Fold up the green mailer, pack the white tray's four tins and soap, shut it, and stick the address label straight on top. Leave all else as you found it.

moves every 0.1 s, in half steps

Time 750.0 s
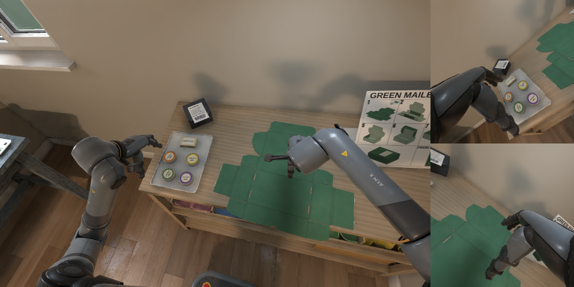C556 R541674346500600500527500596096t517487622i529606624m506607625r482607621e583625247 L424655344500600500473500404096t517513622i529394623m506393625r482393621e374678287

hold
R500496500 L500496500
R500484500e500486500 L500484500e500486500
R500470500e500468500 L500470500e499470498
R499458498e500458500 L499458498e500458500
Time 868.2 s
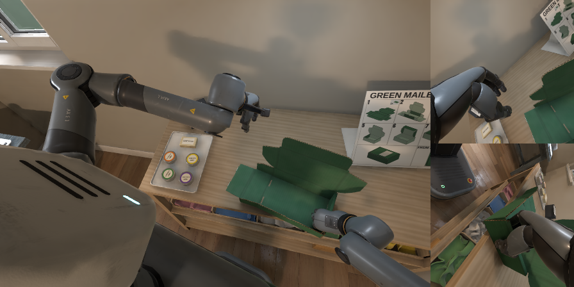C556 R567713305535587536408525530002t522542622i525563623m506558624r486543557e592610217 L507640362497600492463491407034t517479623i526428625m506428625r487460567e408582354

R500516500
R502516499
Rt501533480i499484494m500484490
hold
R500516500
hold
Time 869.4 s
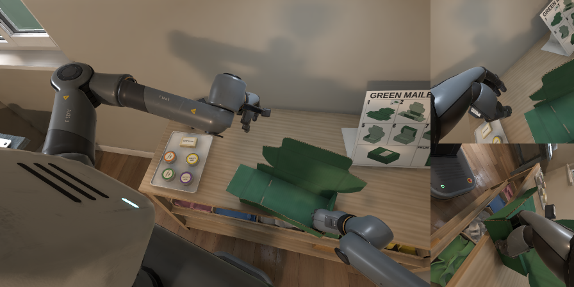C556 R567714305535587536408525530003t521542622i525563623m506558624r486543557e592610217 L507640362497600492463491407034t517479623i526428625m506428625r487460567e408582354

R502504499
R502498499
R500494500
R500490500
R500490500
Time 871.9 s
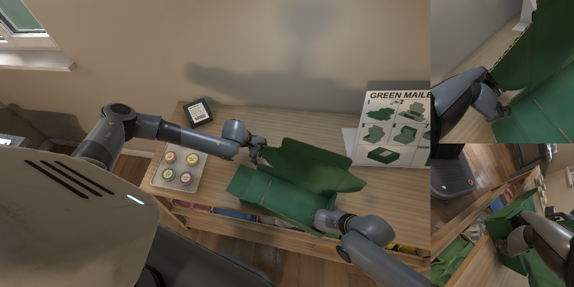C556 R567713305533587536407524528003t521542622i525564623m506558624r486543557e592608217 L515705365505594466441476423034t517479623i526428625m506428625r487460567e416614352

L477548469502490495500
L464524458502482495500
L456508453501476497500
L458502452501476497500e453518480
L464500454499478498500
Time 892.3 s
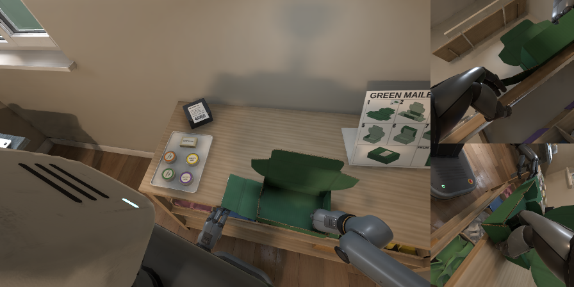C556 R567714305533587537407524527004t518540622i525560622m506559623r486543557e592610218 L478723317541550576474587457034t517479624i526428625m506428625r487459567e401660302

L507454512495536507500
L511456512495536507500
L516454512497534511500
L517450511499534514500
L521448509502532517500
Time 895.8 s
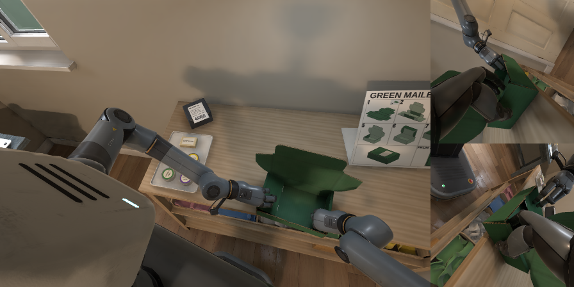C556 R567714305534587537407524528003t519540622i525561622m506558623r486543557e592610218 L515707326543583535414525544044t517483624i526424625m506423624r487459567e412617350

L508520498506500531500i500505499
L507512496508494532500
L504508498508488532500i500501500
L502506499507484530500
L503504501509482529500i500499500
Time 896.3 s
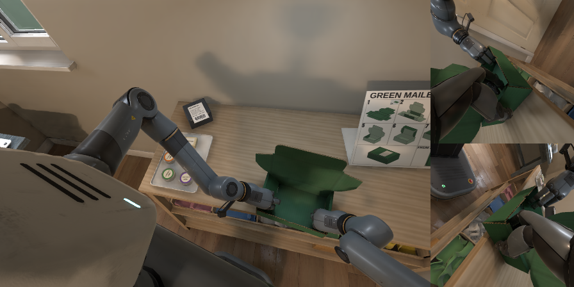C556 R567714305534587537407524528003t519540622i525561622m506558623r486543557e592610218 L515709326514589543407497537043t517483624i526426624m506423624r487459567e433605354

L503504501509484529500i500499500
L502504504510484531500i500498500
L503504505509484529500e566472483
L502502504505490518500
L501502502
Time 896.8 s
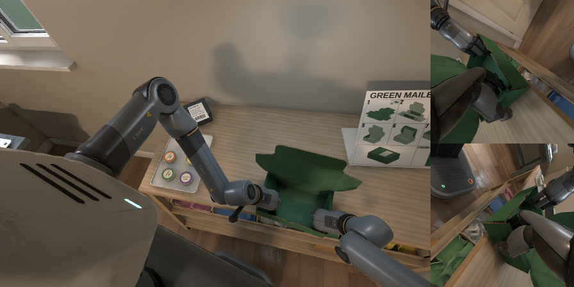C556 R567714305534587537407524528003t519540622i525561622m506558623r486543557e592610218 L514709327490586549407474525044t517483624i526423624m506423624r487459567e450596351

hold
hold
Lt500499500i500500501
Lt500495500m500505500
hold
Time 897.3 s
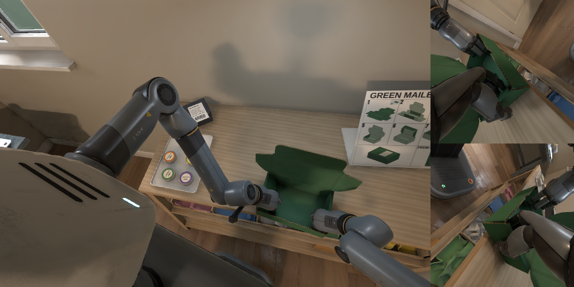C556 R567714305534587537407524528003t519540622i525561622m506558623r486543557e592610218 L514710327490586549407474525040t517481624i526423625m506426624r487459567e451596351

Lt500495500m500505500
Lt500496500i500500499m500502500
Lt500496500m500500499
Lt500496500m500499500
Lt500496500
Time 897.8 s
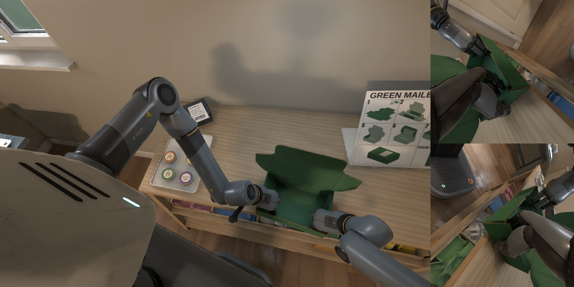C556 R567714305534587537407524528003t519540622i525561622m506558623r486543557e592610218 L514710327490586549407475525034t517475624i526422624m506426624r487459567e451596351

Lt500496500
Lt500496500i500499500
Lt500496500
Lt500496500
Lt500496500
Lt500494498i500503500m500504499
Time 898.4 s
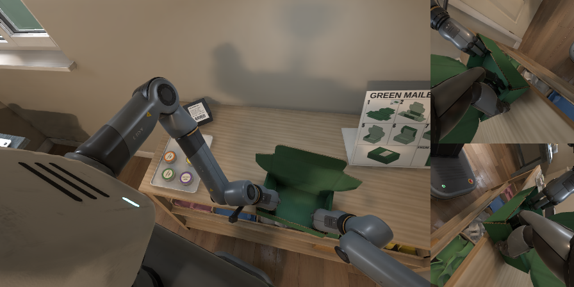C556 R567714305534587537407524528003t519540622i525561622m506558623r486543557e592610218 L514710327490586549407475525030t517469624i526421624m506426625r487459567e451596351

L501502502r500500499
Lt501493498i500505500m500506499r500500498
L501502502t501492498r500500497
L501500502t501492498i500504500m500505499
Lt501491498i500503500m500505499r500500498
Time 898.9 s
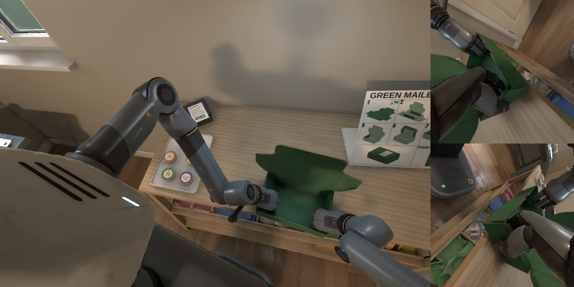C556 R567714305534587537407524528003t519540622i525561622m506558623r486543557e592610218 L514710327490586549407474525024t517467623i526425624m506428624r487459564e450596351

Lt501490497i500504499m500505498
L503500501t501489496i500504499m500506498r500500498
Lt501488496i500504499m500506498
L503498501t501487496i500504500m500506499
Lr500499499
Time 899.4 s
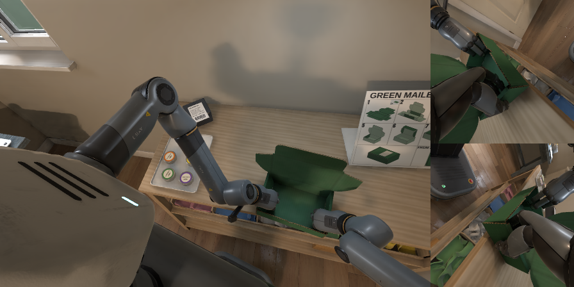C556 R567714305534587537407525528003t519540622i525561622m506558623r486543557e592610218 L514710327490586549407474525019t517464622i526428624m506431624r487459562e450596352

Lt502486495i500504499m500507498
Lt502485495i500505499m500508498
Lt502484494i500505499
Lt502483494i500505499m500509497
Lt502482493i500506499
Lt502481493m500510497
Lt502480492i500507499m500511496r500500499
Lt503479492
Lt503478491i500508498m500512496
L504498500
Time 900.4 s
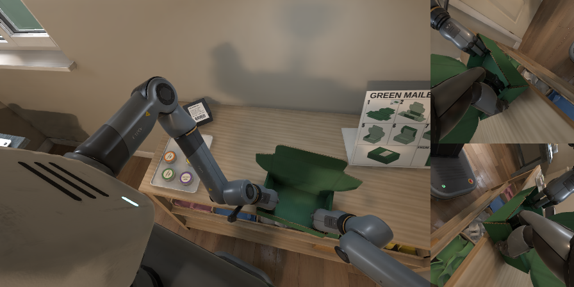C556 R567714305534587537407524528003t519540622i525561622m506558623r486543557e592610218 L514709327490587549407475525017t517464623i526430624m506431624r487459560e450596352

L504496500t503476490
Lt503475489i500508498m500513495r500500499
L503498501
Lt503474489i499509498m500514495
L505498502t504473488i499510498m500514494
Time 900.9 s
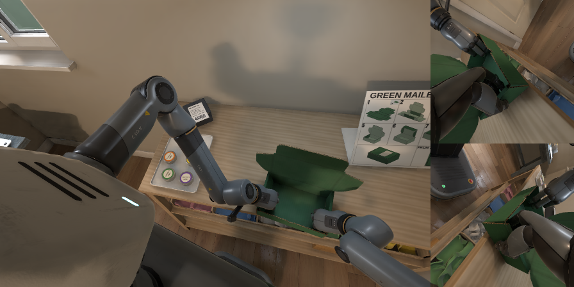C556 R567714305534587537407524528003t519540622i525561622m506558623r486543557e592610218 L514709327490587549407475525016t517463622i526431624m506432624r487459559e450596352

hold
Lt504472487i499510497m500515494r500499499
hold
Lt504470485i499511497m500515494
Lt504469485
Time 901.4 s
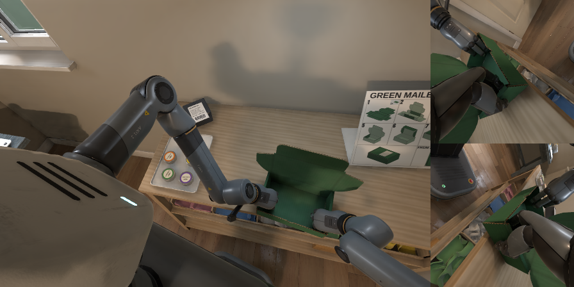C556 R567714305534587537407525528003t519539622i525561622m506558623r486543557e592610218 L513709328489586549407474525006t517459622i525437622m506438622r487458558e450595352

L508498498t505469484m500514494r500500499
Lt505469484i500507498m500513495
Lt505468483i500508498
L508502498t504474488i500505499m500511496
L506504499t503481492i500501500m500507497r500499499
L504508500t503485494i500499500m500505498
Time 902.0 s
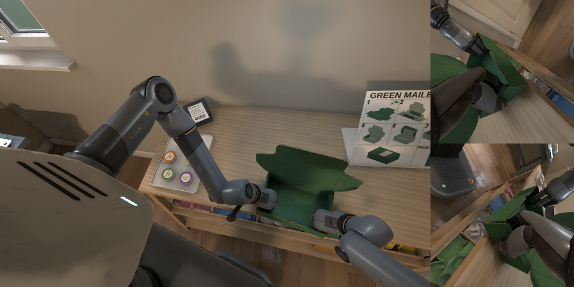C556 R567714305534587537407525528003t519540622i525561622m506558623r486543557e592610218 L513709327490586549407474525006t516459622i525437623m506438623r486457557e450596352

L504512500t502489496i501498501m500503499
L504514500t502491497i501497501m500502499
L504518500t502493498i501497501m500501500
L504520500t502493498i500499500
L504520500t502494498i500499500m500500501
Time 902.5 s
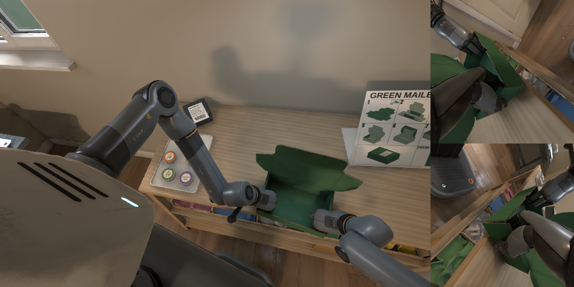C556 R567714305534587537407525528003t519540622i525561622m506558623r486543557e592610218 L513713327490586549407474525009t516461623i525434624m506437623r486457556e450599352

L504516500
Li500499500
Lt502494498i500499500
Lt503495498
Lm500500499
L503504501t502494499
hold
Lm500501500
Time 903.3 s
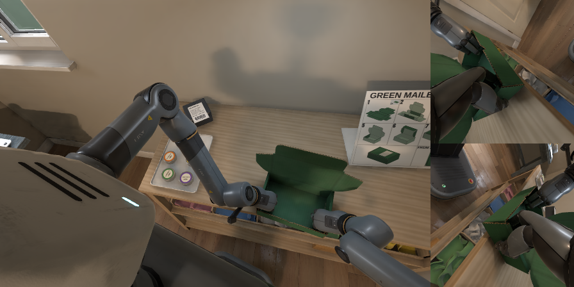C556 R567714305534587537407525528003t519540622i525561622m506558623r486543557e592610218 L513714328490586549407474525010t517461623i525432624m506437623r486457556e450600351

Lt502484494i500506499m500505499r500501502
L504500500t504471486i499513497m500512496
Lt506464479i499516494m500515493r500501501
L504498500i499512496m500515493r500500499
Lt507464480i499513496m500517493
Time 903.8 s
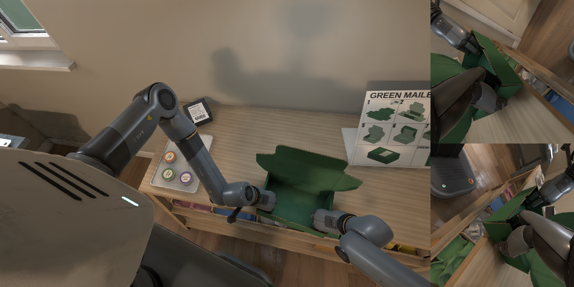C556 R567714305534587537407525527003t519540622i525561622m506558623r486543557e592610218 L513714328490586549407474525005t516458622i525438623m506437623r487458557e449600351

hold
Li499513495
L506502499t507465479m500517492
L506506499
L506506499
L504508500
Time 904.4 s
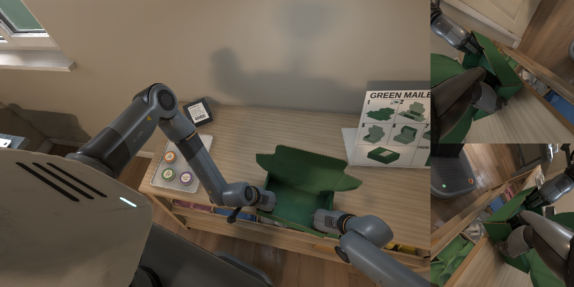C556 R567714305534587537407525528003t519540622i525561622m506558623r486543557e592610218 L513714328490586549407475525004t516459623i525438623m506438623r486458557e449601351

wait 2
L504508500t507467482i499511496m500515494
L504510500t505473487i499507498m500511496r500499499
L504512500t504480492i500503499m500508498
L504514500t504485495i500501500m500505499e501514497
Lt504488496i500499500m500503500e499514498
Lt502488496i500498501
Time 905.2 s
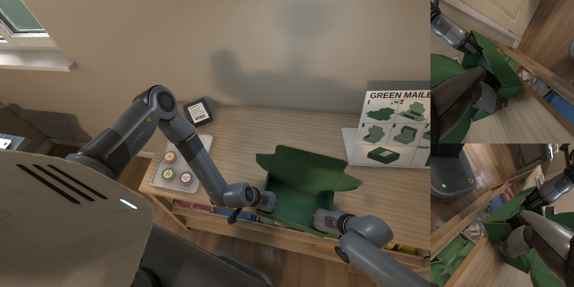C556 R567714305534587537407525528003t519540622i525561622m506558623r486543557e592610218 L513715327490586549407475525006t516461623i525437623m506439623r486457556e448602351

Lt502490497i500498501m500501500
Lt502491497i500498501
Lt502493498i500499500m500501500
L503504501t501498499i500500499
L503498501t500501500m500499500
L503494501i500499500
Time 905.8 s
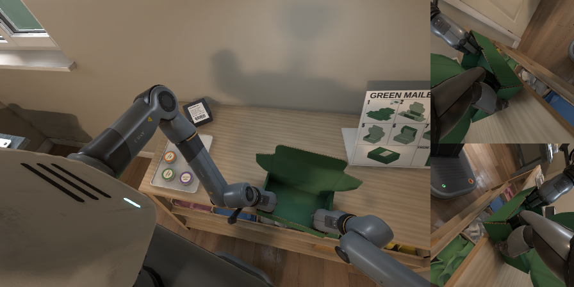C556 R567714305534587537407525528003t519540622i525561622m506558623r486543557e592610218 L513715327490586549407474525010t516463624i525436623m506438624r486457556e449602351

L503484501t500501500i500498501m500498500
L501456497t500501500i500497501m500498500
L498430492t500507499i501494500m500494500r500501502
L496426500493498499500t501517499i501489500m500490500r500501505
Re498508501 L494438510483498498500t501514500i501492501m500492501r500501505e466438512
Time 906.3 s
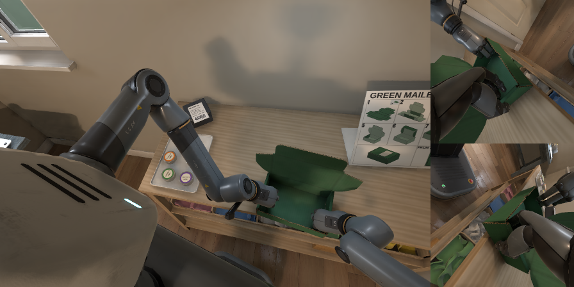C556 R567714305534587537407524528003t519540622i525561622m506558623r486543557e592610218 L512700326490588546406476526030t516474623i526426624m506429624r487458559e446591353

L493460520475498495500t501508500i500496501m500497501r500501505e449454514
L489478526468496495500i500501500r500501505e434480513
L488490529465496494500i500503500r500501504
L490498528468496495500i500503500r500501503
L494508519478498498500r500501502
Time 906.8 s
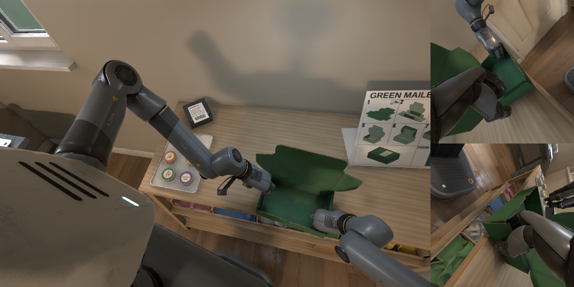C556 R567714305534587537407525527003t519540622i525561622m506558623r486543557e592610218 L510696332494598519404489527035t517478623i526427625m506428624r487459566e430586356

L500520509
L501524502
L503522501
L501514502
hold
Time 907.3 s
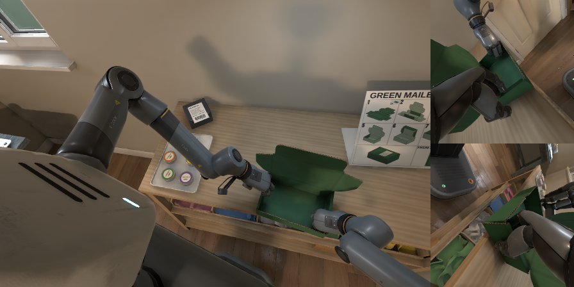C556 R567714305534587537407525527003t519540622i525561622m506558623r486543557e592610218 L510700332494598517405490528034t517478623i526428624m506428624r487460566e429590356

hold
hold
L496512505
L494518506
L492518507
hold
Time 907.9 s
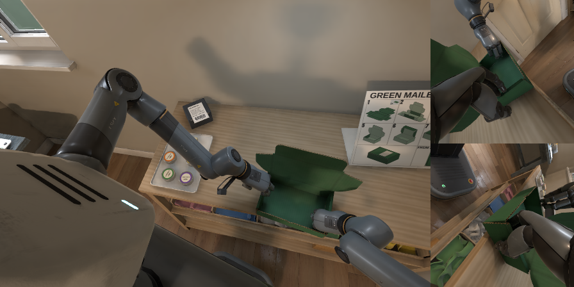C556 R567714305534587537407524527003t519540622i525561622m506558623r486543557e592610218 L510700332496599517404491528034t517478623i526428624m506428624r487460566e428591356

Li500500501
hold
hold
L496504505t500497500i500503500m500503500
L495492503t500494499m500503499
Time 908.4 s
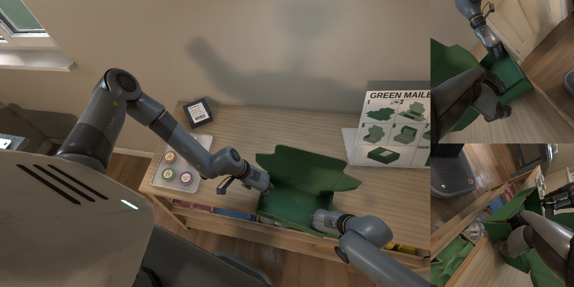C556 R567714305533587537407524527003t519540622i525561622m506558623r486543557e592610218 L509700332495599516404491528034t517478623i526427625m506429625r487460566e427591356

L497472499t501485497i499509498m500507498r500500497
L500454496500498500500t502479495i499514497m500509497
L512448498501486497500i499510498m500509498r500500497
L524448503500472496500t499511503i500495501m500495502r500500503
L530448502499466494500r500500503e493486499
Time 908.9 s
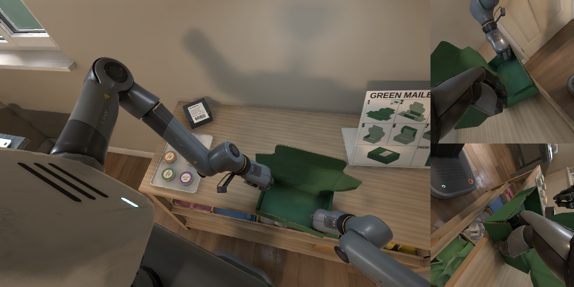C556 R567714305533587537407524527003t519540622i525561622m506558623r486543557e592610218 L511688332495599516402492517006t518460620i525438623m506438622r487460564e426583356

L528448501500466491500m500493502e495488498
L526450497500466491500
L525450496500466491500
L522452495501466493500t500501500
L522452495501466493500
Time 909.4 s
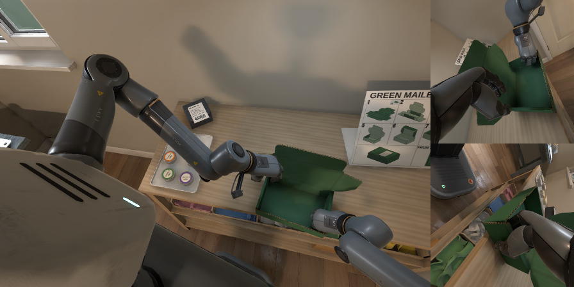C556 R567714305533587537407524527003t519540622i525561622m506558623r486543557e592610218 L517674331498599515401500484028t517475624i526431624m506431624r487460566e425580356

L524452494500466491500
L522454495500466491500e521488497
L522456495502466492500
L526458497502466492500
L528460501501466493500
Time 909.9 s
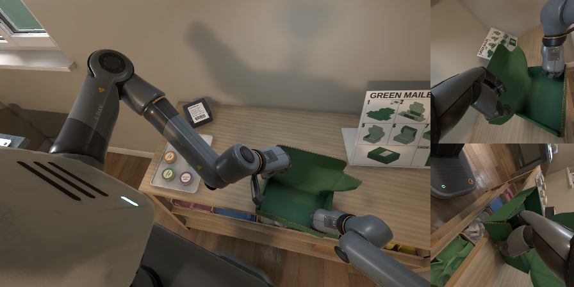C556 R567714305533587537407524527003t519540622i525561622m506558623r486543557e592610218 L523661329501599516412509453028t517475624i526431624m506431624r487460566e431578355

L527460504500466491500
L529462507501466490500
L532466512501466490500e539492492
L534470516502466492500
L533472519502466492500
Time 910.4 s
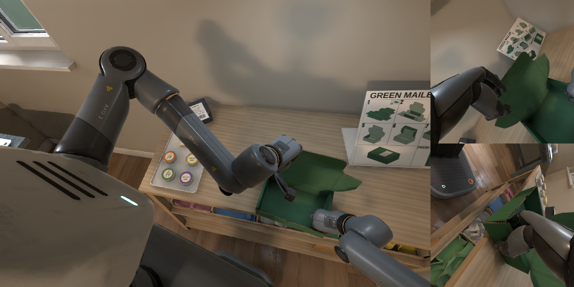C556 R567714305533587537407524527003t519540622i525561622m506558623r486543557e592610218 L531651332505598518433516427028t517475624i526431624m506431624r487460566e441577354

L532476521501466490500
L533478523501466490500
L533482523501468490500e537504489
L530484522501470490500e535502488
L519490515502480495500e524498489
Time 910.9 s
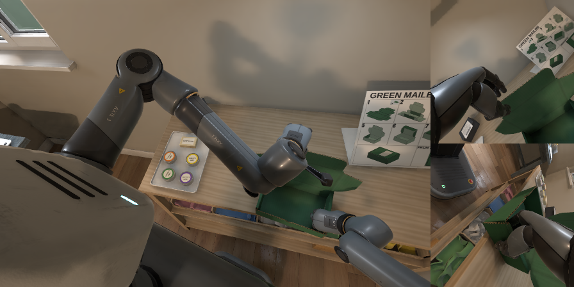C556 R567714305533587537407524527003t519540622i525561622m506558623r486543557e592610218 L539645338508597521461523411028t517475624i526431624m506431624r487460566e450578351

Le511498494
L504500503500500500500
hold
L503504505
L504520516
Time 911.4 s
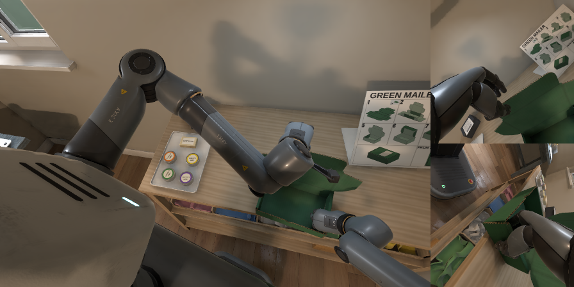C556 R567714305533587537407524527003t519540622i525561622m506558623r486543557e592610218 L540644339508597522464523410028t517475624i526431624m506431624r487460566e452578351

L507538526
L504552520
L502554508
L501536502
L503512501
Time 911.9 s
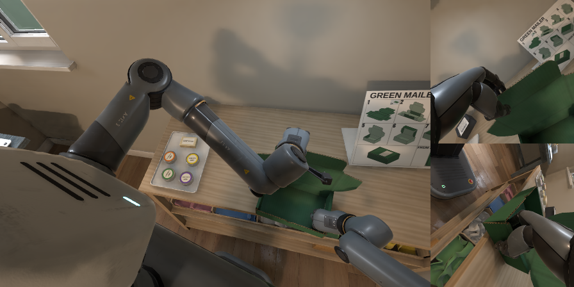C556 R567714305533587537407524527003t519540622i525561622m506558623r486543557e592610218 L540655342508597522464523410028t517475624i526431624m506431624r487460566e452585351

hold
hold
Lt500497500i500501500m500502500
Lt500495500i500504500m500505500
Lt500495500
Lt500496500i500504500m500505500
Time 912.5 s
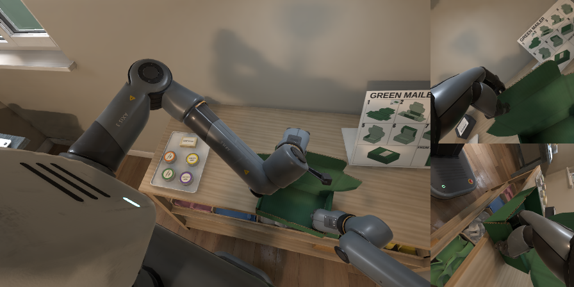C556 R567714305533587537407524527003t519540622i525561622m506558623r486543557e592610218 L540655342508597522464523410020t517471624i525434624m506435624r487460566e452585351

Lt500496500i500504500m500505500
Lt500496500i500504500m500505500
Lt500496500i500504500m500505500
Lt500496500i500504500m500505500
Lt500496500i500504500m500505500
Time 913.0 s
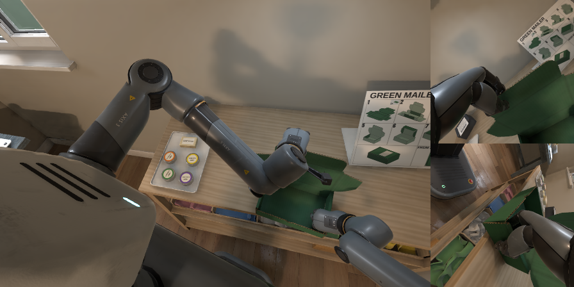C556 R567714305533587537407524527003t519540622i525561622m506558623r486543557e592610218 L540655342508597522464523410007t517465624i525440624m506443625r487460566e452585351

Lt500496500i500504500m500505500
Lt500495500i500504500m500505500
Lt500495500i500504500m500501500
Lt500500499i500504500m500500499
Lt500498499i500502500m500503499
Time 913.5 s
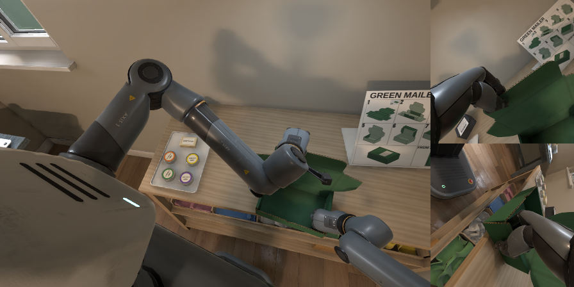C556 R567714305533587537407524527003t519540622i525561622m506558623r486543557e592610218 L540655342508597522464523410001t517463624i524445625m506445625r487460566e452585351

Lt501492498i500502499m500506498r500500499
Lt501486496i500504498m500508497r500500497
Lt502483494i500505497m500508496
Li500506498m500509496r500500497
Lr500500497
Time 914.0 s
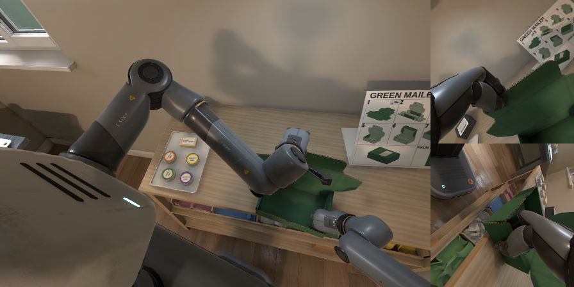C556 R567714305533587537407524527003t519540622i525561622m506558623r486543557e592610218 L540655342508597522463523410000t517460623i524445624m506446625r487460563e452585351

Lt502486495r500500497
Lm500510495r500500497
hold
Lr500499497
hold
hold
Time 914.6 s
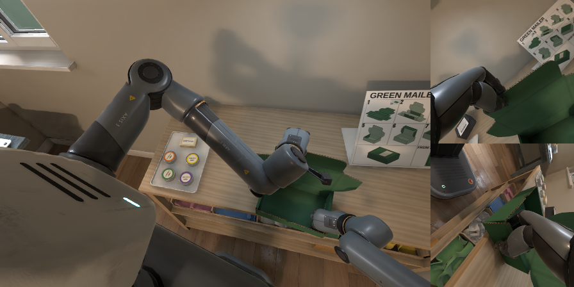C556 R567714305533587537407524527003t519540622i525561622m506558623r486543557e592610218 L540655342508597522463523410000t517460624i524446624m506446625r487459558e452585351

R504504495 Lr500499499
R504496495
R505490497 L501496502
R503486501 L498492501
R496490505 L496494505
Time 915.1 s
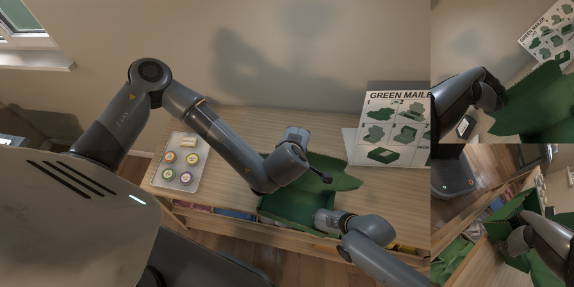C556 R568712305534587536407525527003t519540622i525561623m506558623r486543557e592608217 L540654343508597522463523410000t516460624i524446624m506446625r487458557e452584351

R489496513 L491498509
R484498525 L484500520e484490504
R478498535500498500500 L477500533500498500500
R471500543 L468500542
R466500550499498498500 L463502550500498500500
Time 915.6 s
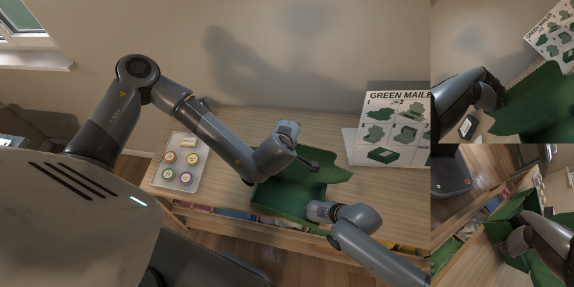C556 R562712313533587536407524526003t519540622i525561623m506558623r486543557e592613222 L534654351508597522464523409000t516460624i524446624m506446625r487458557e445582353

R463498557 L459500554500496500500e449490512
R461498558500498500500 L457500555e452488508
R463500554500496500500 L459500554500496500500e447490508
R464500551 L463500550e453494505
R469500544 L468500542e462496502
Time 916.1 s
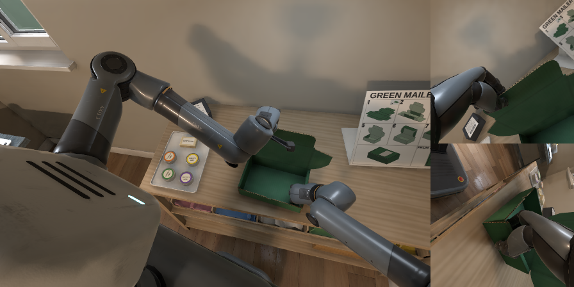C556 R552712328532587536406525524003t519540622i525562623m506558623r486543557e589623233 L523654365507597522467523409000t516460624i524446624m506446625r487458557e431580356

R475498538502498499500 L473500535500498500500e467494502
R482498526 L479500525
R490500515 L488500516
R497504506 L497504506501498502500
R498510501 L499508503
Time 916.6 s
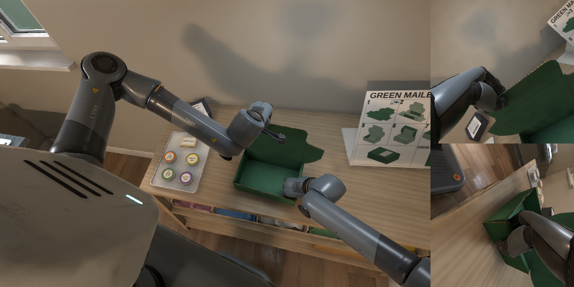C556 R548713333532587537406525523003t519540622i525561623m506558623r486543557e587627239 L520655370507597522467523408000t516460624i524446624m506446625r487458557e425579356

R499516498 L500506500
R499516498
R501512497 L498502501
hold
hold
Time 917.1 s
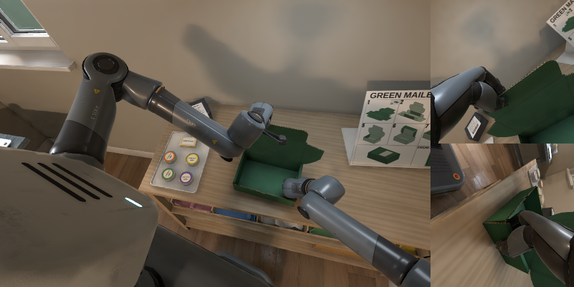C556 R548714334532587538406524523003t519540622i525561623m506558623r486543557e587628239 L520655370507597522467523408000t517460624i524446624m506446625r487458557e426580356

R504514498 L498506501513500495500
R502516499 L495510498528500489500
L495516496534500486500
L497522499532500487500e522528502
Re495508498 L497528504532500487500i499507497r500499499
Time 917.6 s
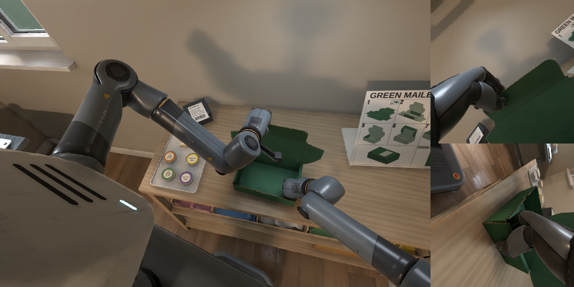C556 R548714334532587538406524523003t519540622i525561622m506558623r486543557e586628239 L520656369517587546471549418000t517459623i524444625m506445626r487458557e429585356

L497534504533500489500
L497542504531500490500
L499550507531500490500e537550493
R504516498 L500556509531500490500
L501558511531500490500e527572487
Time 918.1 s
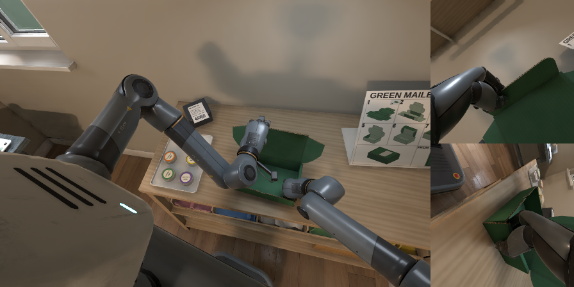C556 R548714334532586539406524523003t519540622i525561622m506558623r486543557e586628239 L520661370526565572478576439000t517455622i525441625m506442627r486457556e437596355

L503556514531500490500e516580484
L504550516530500488500e512582480
L502550517530500488500t502487495i499508497m500512495e512580475
L503550519531500490500e512578471
L505550522531498490500e512578464
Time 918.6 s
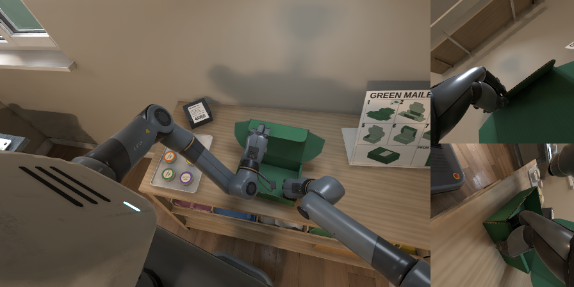C556 R548714334532587539406524523003t519540622i525561622m506558623r486543557e586628239 L522671374531536588487593466000t517458623i524442625m506442627r486457556e441617349

L505548522528500489500e510576460
L501536515517500493500
hold
hold
hold
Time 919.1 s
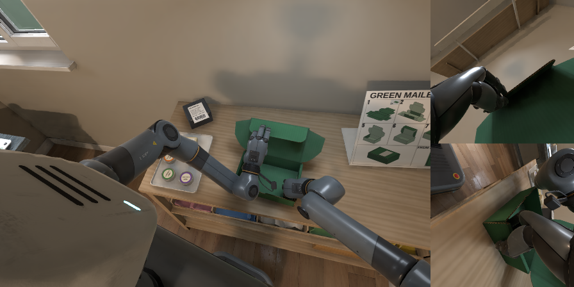C556 R548714334532587539406524523003t519540622i525561622m506558623r486543557e586628239 L523675377533523592492597478001t517458623i525441625m506441627r486457556e443627344

L493492488481502508500t500493498i500505499m500507498e468486517
L490470473468502513500t500499500i500501500m500501500e441476530
L487460468466502512500t500501500i500499500m500499500e435476526
L488458470465500512500t500501500i500498500m500498500
L490456469467500511500t500502499i500498499m500498499
